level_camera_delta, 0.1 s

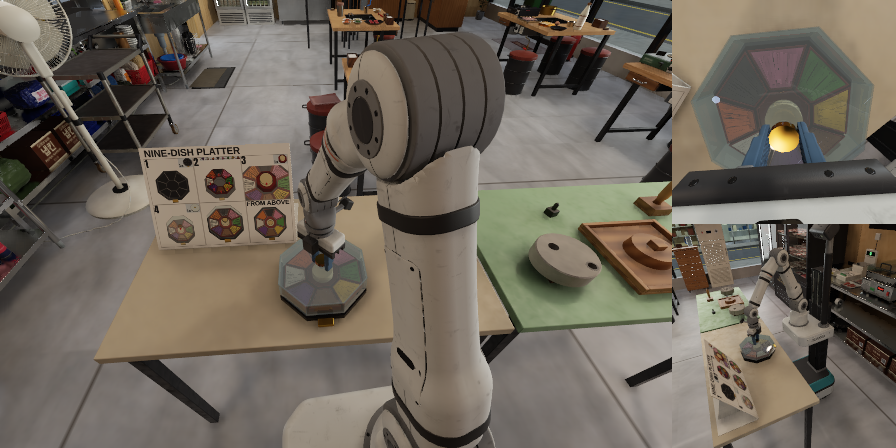R -36 593 460, 0 100 0, 77 0 -64, 33. Base. Camera 1486, 0 71 71, 100 0 0

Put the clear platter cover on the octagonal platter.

R500502499500500500492 B500500500
